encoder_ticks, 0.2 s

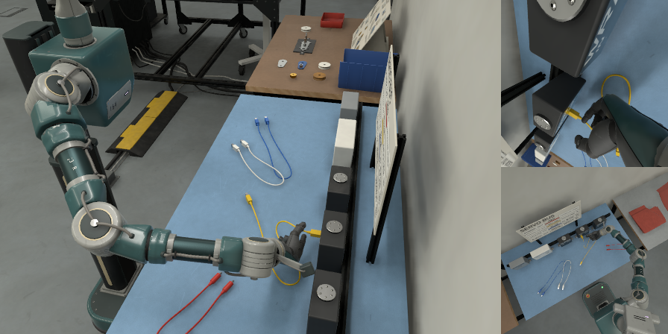R joints 50 43 -54 61 114 -61 96, 659 -164 87, 26 96 -1, 9 -4 -100, 13, tips 14 27 124, 15 67 125, 7 44 74, -10 40 66, -21 39 59. Torso joints 707. Base. Camera 716 -843 845, -21 75 -63, 97 24 -3
2620,2534,1432,2741,3341,1354,3138,13,14,27,124,15,67,125,7,44,74,-10,40,66,-21,39,59,707,0,0,2048

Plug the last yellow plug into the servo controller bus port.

2607,2584,1446,2865,3306,1377,3065,13,15,27,124,15,67,125,7,44,74,-10,40,66,-21,40,59,707,0,0,2048
